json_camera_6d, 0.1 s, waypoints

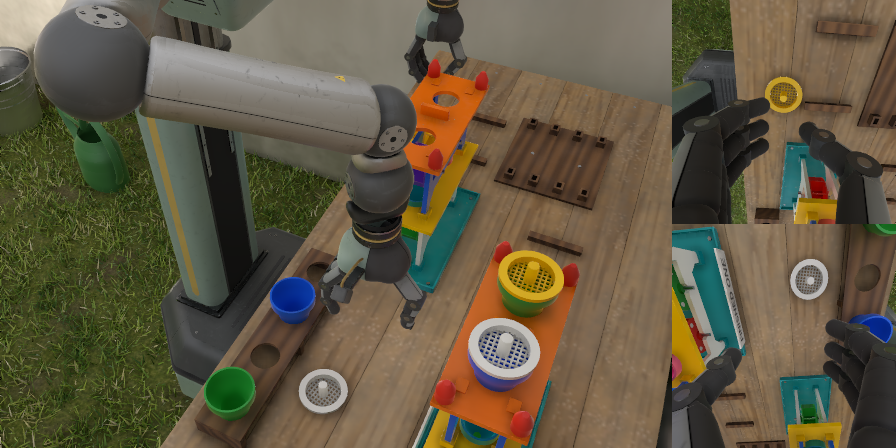R 50 111 917, 1 69 72, -90 -31 31, 81, tips 0 -52 145, 23 47 147, 0 48 147, -23 47 147. L 201 -310 1364, 1 69 73, 90 32 -31, 29, tips 0 24 145, 23 -22 147, 0 -22 147, -23 -22 146. Base. Camera 943, -1 -69 -72
{"right": {"position": [0.050, 0.111, 0.917], "rotation": [-0.445, 0.647, -0.619, -0.895, -0.315, 0.315], "gripper": 0.081, "thumb": [0.000, -0.052, 0.145], "index": [0.023, 0.047, 0.147], "middle": [0.000, 0.048, 0.147], "ring": [-0.023, 0.047, 0.147]}, "left": {"position": [0.201, -0.310, 1.364], "rotation": [0.443, -0.654, 0.613, 0.897, 0.318, -0.308], "gripper": 0.029, "thumb": [0.000, 0.024, 0.145], "index": [0.023, -0.022, 0.147], "middle": [0.000, -0.022, 0.147], "ring": [-0.023, -0.022, 0.146]}, "base": [0.000, 0.000, 0.000]}

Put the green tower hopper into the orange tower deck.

{"right": {"position": [0.025, 0.128, 0.916], "rotation": [-0.444, 0.650, -0.616, -0.896, -0.316, 0.313], "gripper": 0.091, "thumb": [0.000, -0.056, 0.145], "index": [0.023, 0.052, 0.147], "middle": [0.000, 0.052, 0.147], "ring": [-0.023, 0.052, 0.147]}, "left": {"position": [0.203, -0.308, 1.380], "rotation": [0.431, -0.662, 0.613, 0.902, 0.307, -0.302], "gripper": 0.029, "thumb": [0.000, 0.025, 0.145], "index": [0.023, -0.022, 0.147], "middle": [0.000, -0.022, 0.147], "ring": [-0.023, -0.022, 0.146]}, "base": [0.000, 0.000, 0.000]}
